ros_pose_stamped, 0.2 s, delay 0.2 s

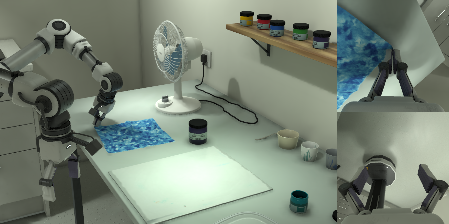R 679 -248 239, 0 -1 -100, 0 -100 1, 96. L 331 562 28, -44 16 -88, -89 5 45, 1. Camera 1234 -1062 806, -32 87 -37, 94 33 -2
right_pose: {position: {x: 0.6792, y: -0.2476, z: 0.2390}, orientation: {x: 1.000, y: 0.000, z: -0.001, w: 0.003}}
right_gripper: {position: 0.0960}
left_pose: {position: {x: 0.3312, y: 0.5618, z: 0.0280}, orientation: {x: 0.654, y: -0.717, z: -0.213, w: 0.112}}
left_gripper: {position: 0.0011}

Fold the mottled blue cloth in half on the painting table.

right_pose: {position: {x: 0.6793, y: -0.2475, z: 0.2390}, orientation: {x: 1.000, y: 0.000, z: -0.001, w: 0.002}}
left_pose: {position: {x: 0.3311, y: 0.5620, z: 0.0279}, orientation: {x: 0.654, y: -0.717, z: -0.213, w: 0.112}}
left_gripper: {position: 0.0000}
